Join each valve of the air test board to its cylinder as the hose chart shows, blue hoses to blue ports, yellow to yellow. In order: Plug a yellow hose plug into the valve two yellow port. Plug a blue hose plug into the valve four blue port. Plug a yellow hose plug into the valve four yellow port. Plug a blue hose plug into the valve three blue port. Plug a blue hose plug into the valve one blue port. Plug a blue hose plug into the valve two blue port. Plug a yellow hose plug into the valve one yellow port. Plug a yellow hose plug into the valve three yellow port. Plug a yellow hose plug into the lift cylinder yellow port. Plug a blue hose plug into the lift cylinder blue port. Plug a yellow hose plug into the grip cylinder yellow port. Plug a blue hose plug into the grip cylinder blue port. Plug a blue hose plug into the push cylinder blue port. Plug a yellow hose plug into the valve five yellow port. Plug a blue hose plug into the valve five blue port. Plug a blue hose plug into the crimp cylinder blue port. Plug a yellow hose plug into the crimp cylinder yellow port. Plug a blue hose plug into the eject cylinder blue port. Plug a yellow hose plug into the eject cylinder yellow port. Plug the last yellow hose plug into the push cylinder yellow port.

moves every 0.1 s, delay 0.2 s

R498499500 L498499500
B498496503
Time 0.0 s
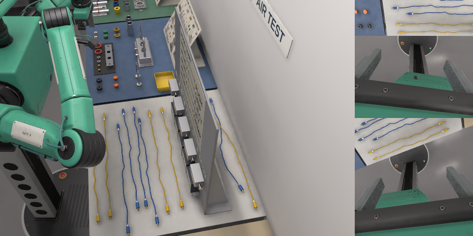C550 R417695452500600500502500400110e438681373 L418696513500600500502500400110e428669601

B493485512
B486471523
B480459532
R495499492 L495498492 B477451537
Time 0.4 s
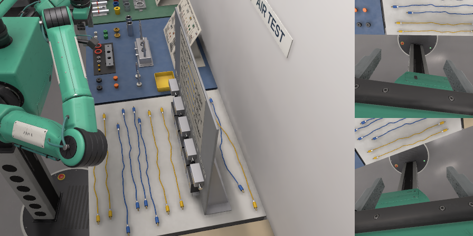C550 R416695451499600500505500400110e439681370 L415696512499600499505499400110e421669598

B476448539
B477450538
B480458533
B486470524
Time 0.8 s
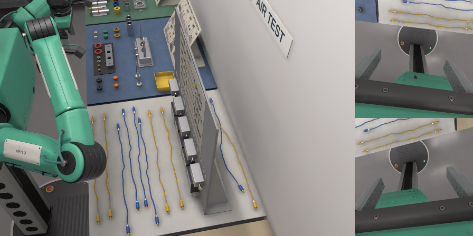C550 R409695435500600501516501401110e442681361 L401695496500600500516500401110e399669585

B493484513
hold
hold
hold
